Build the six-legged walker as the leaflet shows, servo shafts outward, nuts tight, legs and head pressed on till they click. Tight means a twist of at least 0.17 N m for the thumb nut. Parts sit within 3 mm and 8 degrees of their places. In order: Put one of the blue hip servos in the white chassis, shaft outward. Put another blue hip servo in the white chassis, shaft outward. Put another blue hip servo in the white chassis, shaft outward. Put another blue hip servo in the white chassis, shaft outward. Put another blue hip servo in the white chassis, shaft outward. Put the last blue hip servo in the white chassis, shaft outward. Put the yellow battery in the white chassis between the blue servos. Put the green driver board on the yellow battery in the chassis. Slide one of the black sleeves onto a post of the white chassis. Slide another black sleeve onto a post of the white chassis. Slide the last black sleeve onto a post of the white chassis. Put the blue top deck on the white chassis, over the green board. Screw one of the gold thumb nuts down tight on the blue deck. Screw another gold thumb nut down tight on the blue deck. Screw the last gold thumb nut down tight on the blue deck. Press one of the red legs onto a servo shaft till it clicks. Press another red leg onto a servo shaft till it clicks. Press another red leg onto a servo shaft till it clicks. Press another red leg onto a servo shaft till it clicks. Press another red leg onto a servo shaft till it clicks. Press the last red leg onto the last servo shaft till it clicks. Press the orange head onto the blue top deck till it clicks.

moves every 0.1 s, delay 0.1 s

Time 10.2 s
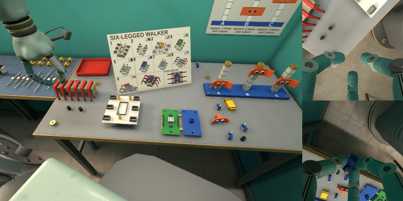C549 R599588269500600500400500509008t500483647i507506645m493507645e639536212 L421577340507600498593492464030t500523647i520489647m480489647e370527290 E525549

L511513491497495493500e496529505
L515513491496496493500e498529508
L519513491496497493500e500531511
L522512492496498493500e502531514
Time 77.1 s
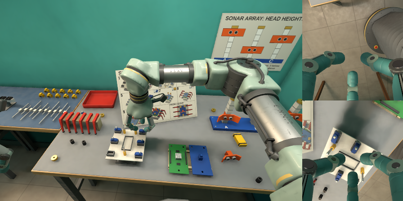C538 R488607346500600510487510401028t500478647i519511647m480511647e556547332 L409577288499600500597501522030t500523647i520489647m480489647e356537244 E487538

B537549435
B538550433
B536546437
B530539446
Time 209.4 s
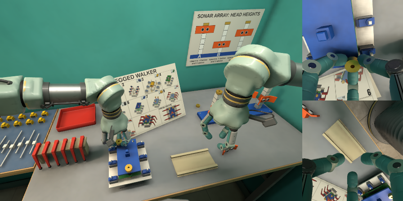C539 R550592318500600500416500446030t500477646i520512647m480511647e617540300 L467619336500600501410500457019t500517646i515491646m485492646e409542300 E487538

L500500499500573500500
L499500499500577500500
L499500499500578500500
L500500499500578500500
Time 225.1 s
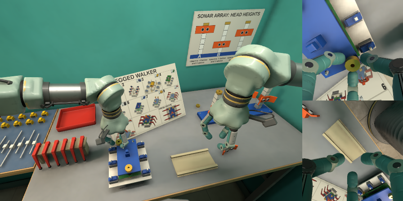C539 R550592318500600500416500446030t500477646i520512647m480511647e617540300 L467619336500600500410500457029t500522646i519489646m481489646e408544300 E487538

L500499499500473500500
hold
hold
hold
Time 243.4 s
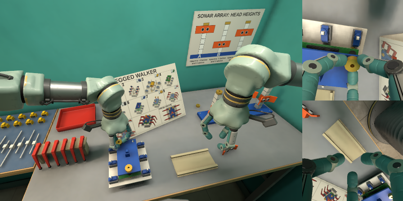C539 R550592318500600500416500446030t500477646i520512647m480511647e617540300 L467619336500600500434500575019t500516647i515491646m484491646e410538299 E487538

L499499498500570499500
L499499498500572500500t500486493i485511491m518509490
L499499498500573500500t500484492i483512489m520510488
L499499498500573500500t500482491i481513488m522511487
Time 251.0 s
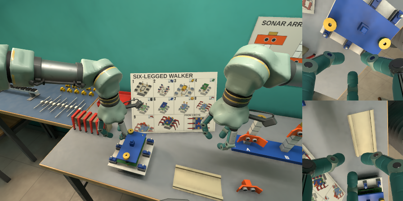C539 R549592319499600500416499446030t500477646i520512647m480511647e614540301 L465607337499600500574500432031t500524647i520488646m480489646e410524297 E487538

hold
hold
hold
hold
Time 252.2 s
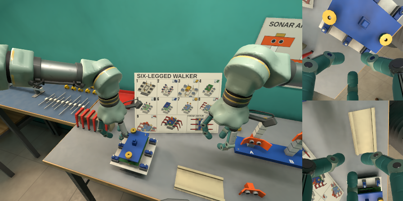C539 R550592318500600500416500446030t500477646i520512647m480511647e617540300 L467607336500600500574500432031t500524647i520488646m480489646e413524297 E487538

R504489505500496500500
R514491518500487500500
R527498533500477500500
R539508546500468500500
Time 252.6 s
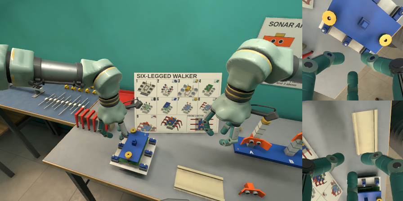C539 R554590323500600500423500436031t500476646i520512647m480511647e619539298 L467607336500600500574500432031t500524647i520488646m480489646e413524297 E487538

R546516554501462500500
R549522558501460500500
R551524558501459499500
R552526557501461499500
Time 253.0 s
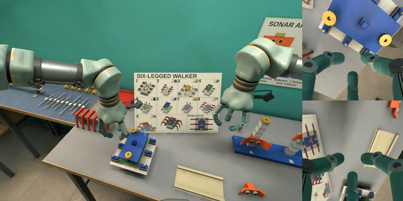C539 R569596342499600499457499410031t500476646i520512647m480511647e622542295 L467607336500600500574500432031t500524647i520488646m480489646e413524297 E487538

R553527555501464499500
R554529551501468499500
R554530547501473499500
R551529538501480500500
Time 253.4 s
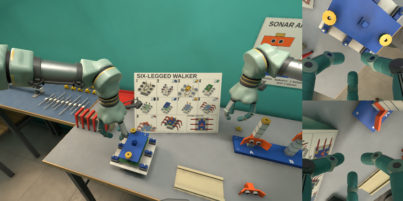C539 R587606359499600499493499400031t500476646i520512647m480511647e620544297 L466607336500600500574500432031t500524647i520488646m480489646e413524297 E487538

R546528530501487500500
R539525521
R534524516502497499500
R535530515
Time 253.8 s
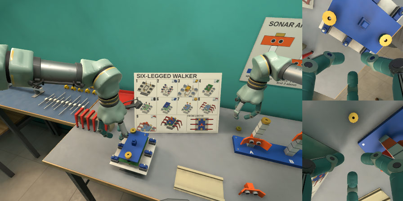C539 R601615368499600499505499400031t500476646i520512647m480511647e618548299 L466607336500600500574500432031t500524647i520488646m480489646e412524297 E487538

R538538515
R532541512
R521537507 L499499499
R508524502
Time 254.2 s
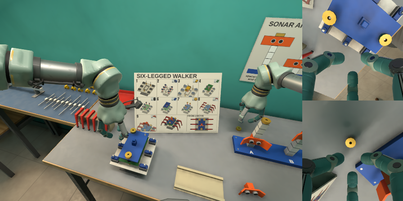C539 R612628372499600500505500400031t500476646i520512647m480511647e615554303 L466607336500600500574500432031t500524647i520488646m480489646e412524296 E487538

R502511499
hold
hold
hold
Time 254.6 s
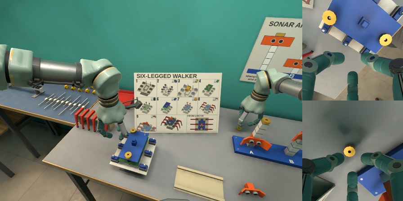C539 R613631373500600500505500400031t500476646i520512647m480511647e615556303 L466607336500600500574500432031t500524647i520488646m480489646e412524297 E487538

hold
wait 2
R498497498
hold
R498497499
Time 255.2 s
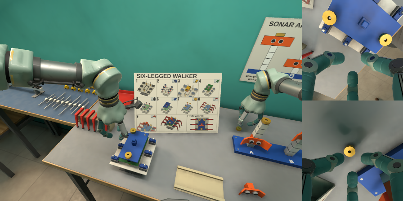C539 R612631373500600500505500400031t500476646i520512647m480511647e615556303 L466607336500600500574500432031t500524647i520488646m480489646e412524296 E487538

hold
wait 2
R499498498
R498502499
R498511500
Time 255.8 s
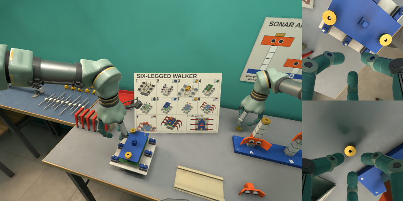C539 R612631373500600500505500400031t500476646i520512647m480511647e615556303 L466607336500600500574500432031t500524647i520488646m480489646e412524296 E487538

R498521502
R498530502
R498531502
R498525500
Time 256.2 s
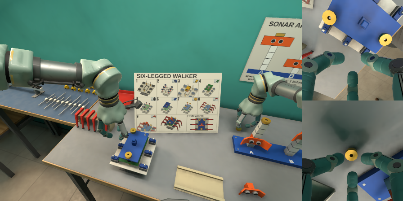C539 R612639374500600500505500400031t500476646i520512647m480511647e612560306 L466607336500600500574500432031t500524647i520488646m480489646e412524297 E487538

R498515499
R499506498
hold
hold
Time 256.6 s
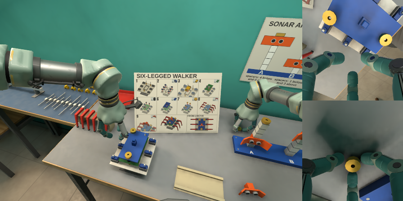C539 R612644374500600500505500400031t500476646i520512647m480511647e611563306 L466607336500600500574500432031t500524647i520488646m480489646e412524296 E487538

hold
Rt500503500i496498500m504498500 L498493498500499500500
Rt500504500 L495486495500497500500
R499492498t500504500i496497500m505498500e497495504 L484479485500490500500
R499484498t500504501i495497500m505498500 L471477473500483500500
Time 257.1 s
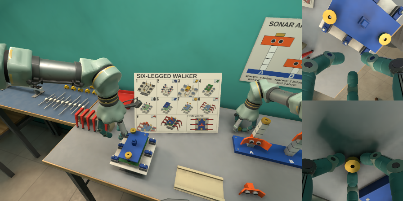C539 R612644374500600500505500400025t500479646i518511647m483510647e611562306 L466604335500600500575500434031t500524647i520488646m480489646e411522295 E487538

R497466498500499500500t500504501i495497500m505497500 L457480461500475500500
R494451496500497500500t500501500i499499500m501499500 L448484453500470500500
R481441492500490500500t500504498i494497497m505497497 L443488449500466500500
R467441487500482500500t500508496i490494494m510494494 L443490448500465500500
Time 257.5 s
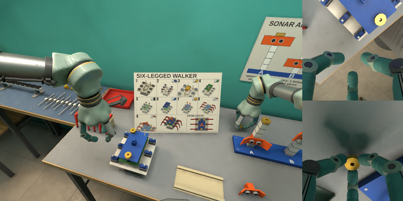C539 R611634374500600500507500400021t500481648i516509648m485509648e614555304 L452598324500600500590500457031t500524647i520488646m480489646e394517283 E487538

R450453482500473500500t500510494i487492492m513492492 L443490448500465500500
R438468478499466500500t500510495i488493493m512493493 L443490448500465500500
R431482475499462500500i489493494 L443490448499465500500
R427489473499460500500 L443491449499465500500e456503436
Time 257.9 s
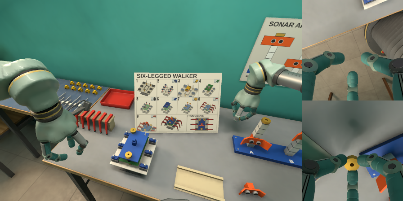C539 R595620369500600500536500407018t500481646i514509646m486508646e616548302 L433595307501600501600500495031t500524647i520488646m480489646e376516265 E487538

R426492473500459500500 L445491449499466501500e460505433
R426492473500459500500 L448491452499468501500e464511433
R426493473500459500500 L457492460500474501500e471518444
R426493473500459500500 L467494470499480500500e478522458
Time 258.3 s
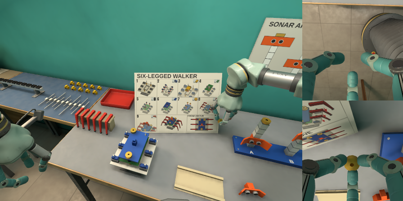C539 R571617361501600500574500433018t500481646i514509646m486508646e613546306 L416593292500600501594499533031t500524647i520488646m480489646e363520242 E487538

R426493473500458501500 L481497482500488500500
R426493474499456501500 L491498491
R427493475499453501500
R428492477499450500500
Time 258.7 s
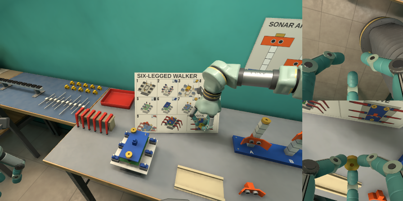C539 R547615352501600500597500476018t500481646i514509646m486508646e603543314 L409592286501600501589499546031t500524647i520488646m480489646e360524236 E487538

R431492479500448501500
R435491482500446501500e450485524
R442491485500446501500 L500499499
R448491489500445500500
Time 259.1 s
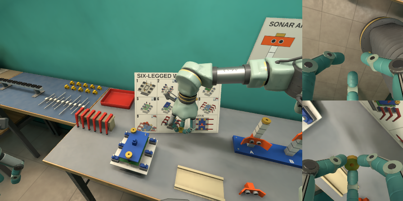C539 R524613346500600500594500534018t500481646i514508646m486508646e587538322 L409592286500600500589499546031t500524647i520488646m480489646e360524236 E487538

R455491493500445500500i490492494m510493494
R461492496500446500500
R470493498500452501500
R477493499500458501500
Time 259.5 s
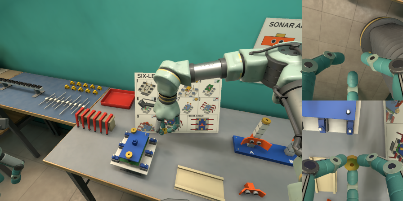C539 R509611344501600500556500583018t500481646i515508646m486508646e574534326 L409592286501600500589499546031t500524647i520488646m480489646e360524236 E487538

R480493501500460501500
R480493502500457500500
R477494503500452500500
R476494503500448500500
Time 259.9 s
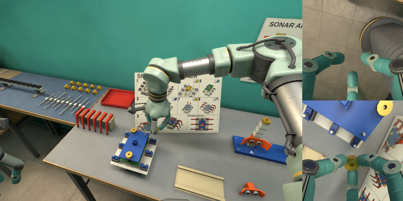C539 R502609345500600500512500599018t500481646i515508646m486508646e567532327 L409592286500600500589499546031t500524647i520488646m480489646e360524236 E487538

R477496503500450500500
R480498502500455500500
R486502501500468500500
R492505501500479501500
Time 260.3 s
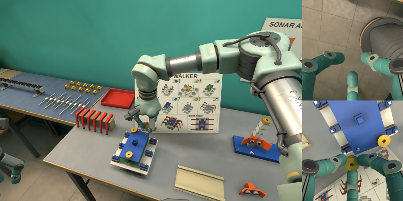C539 R494608346500600500458500591018t500481646i515508646m486508646e560530328 L409592286501600500589499546031t500524647i520488646m480489646e360524236 E487538

R497505500
hold
hold
hold
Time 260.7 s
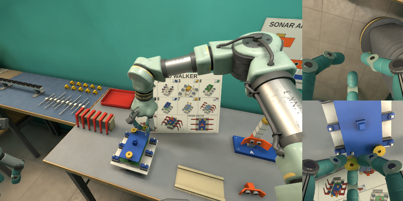C539 R493610346500600500447500585018t500481646i515508646m486508646e559531328 L409592286501600500589499546031t500524647i520488646m480489646e360524236 E487538

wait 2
R502499499 L502498499
R503499499m509493495
hold
L502498499
R502499499
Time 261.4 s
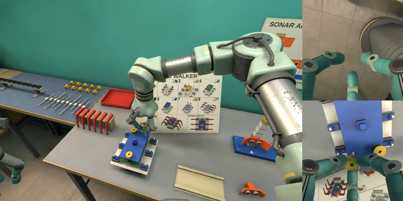C539 R493610346500600500447500585018t500481646i515508646m486508646e559531328 L409592286501600500589499546031t500524647i520488646m480489646e360524236 E487538

hold
hold
R501505502501499499500
R502512505501498498500
R501516505
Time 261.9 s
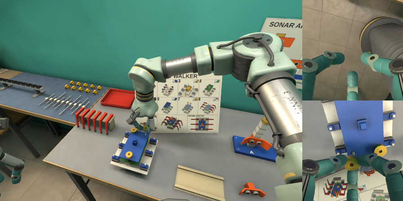C539 R493612347501600500446500584018t500481646i515508646m486508646e558532329 L410592286501600501589499546031t500524647i520488646m480489646e360524236 E487538

R501515503501499499500
R501509500
hold
Rt500511495i491492495m509493495
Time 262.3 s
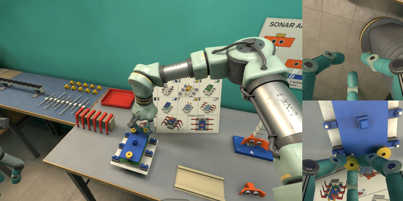C539 R493616348502600501445500584018t500481646i515508646m486508646e557534329 L410592286501600500589499546031t500524647i520488646m480489646e360524236 E487538

hold
hold
R501502499
R501505499501500499500
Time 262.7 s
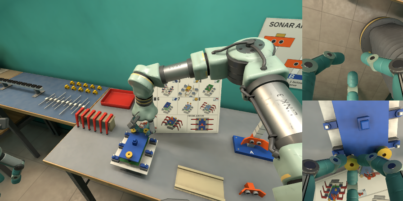C539 R493616348502600501446500584018t500481646i515508646m486508646e557535329 L410592286501600501589499546031t500524647i520488646m480489646e360524236 E487538

R501508499
R501507499
R501506499
R501505499
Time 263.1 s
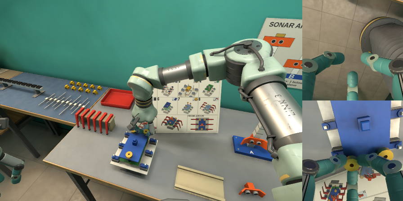C539 R493618348502600502446499584018t500481646i515508646m486508646e556535330 L410592286501600501589499546031t500524647i520488646m480489646e360524236 E487538

hold
hold
R501501499
R501498499
hold
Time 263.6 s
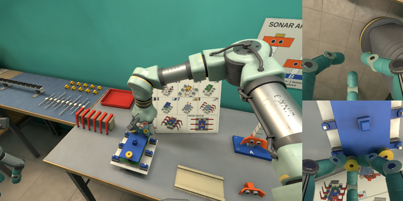C539 R493617348502600502446500584018t500481646i514508646m486508646e556535330 L409592286501600501589499546031t500524647i520488646m480489646e360524236 E487538

hold
hold
R501502498501500500500
R501505498502500500500
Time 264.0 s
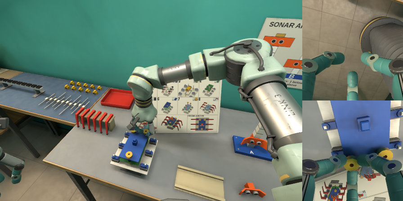C539 R493617348503600502446500584018t500481646i515508646m486508646e556535330 L410592286501600500589499546031t500524647i520488646m480489646e360524236 E487538

hold
hold
hold
hold
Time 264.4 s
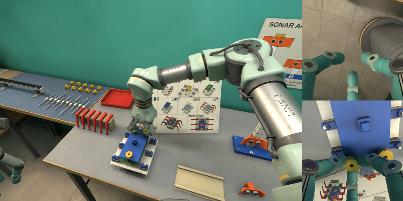C539 R493618348503600504446498584018t500481646i514508646m486508646e556535330 L409592286501600501589499546031t500524647i520488646m480489646e360524236 E487538

R501501499
R501498499
hold
R501498499
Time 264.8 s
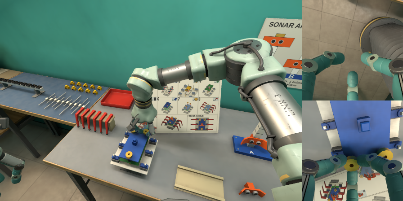C539 R493617348503600504446499584018t500481646i515508646m486508646e556535330 L409592286501600500589499546031t500524647i520488646m480489646e360524236 E487538

hold
hold
R501502499
R501505499
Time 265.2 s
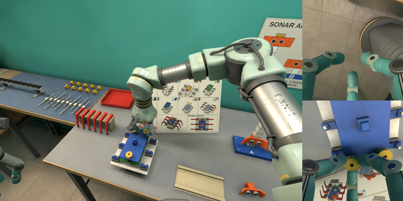C539 R493617348503600503445499584018t500481646i515508646m486508646e556535330 L410592286501600500589499546031t500524647i520488646m480489646e360524236 E487538

hold
hold
hold
R501501499
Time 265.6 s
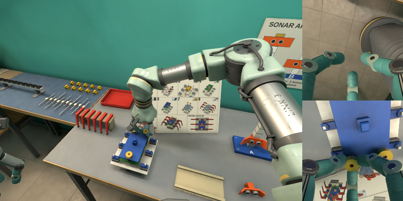C539 R493618348503600504446498584018t500481646i514508646m486508646e556535330 L410592286501600501589499546031t500524647i520488646m480489646e360524236 E487538

R501498499
R501497499
hold
hold
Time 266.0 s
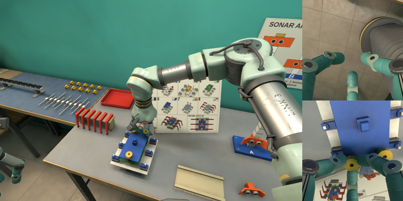C539 R493617348503600503446499584018t500481646i515508646m486508646e556535330 L410592286501600500589499546031t500524647i520488646m480489646e360524236 E487538

R501502498 L502498499500500501500
R502504498
R502505498
L501499499
